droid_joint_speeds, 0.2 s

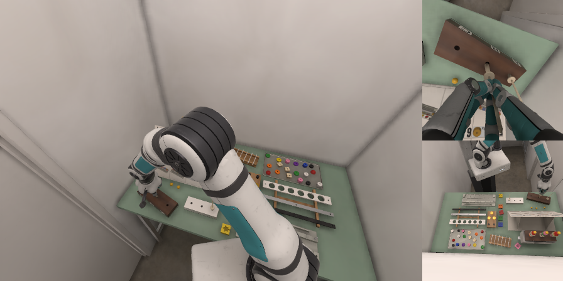R joints -46 34 108 -10 25 26, 463 398 124, 20 10 -97, 86 46 23, 0, tips 0 -8 147, 6 -2 150, 3 6 150, -7 6 151, -9 -3 148. Torso joints 780. Base. Camera 22 179 877, 69 -10 -72, -14 -99 0

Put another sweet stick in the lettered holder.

[0.03, 0.01, 0.03, 0.14, -0.05, -0.14, 1.00, 0.000, 0.001, 0.000, 0.000, 0.000, 0.000, 0.000, 0.000, 0.000, 0.000, 0.000, 0.000, 0.000, 0.000, 0.000, 0.000, 0.000, 0.000, 0.00]
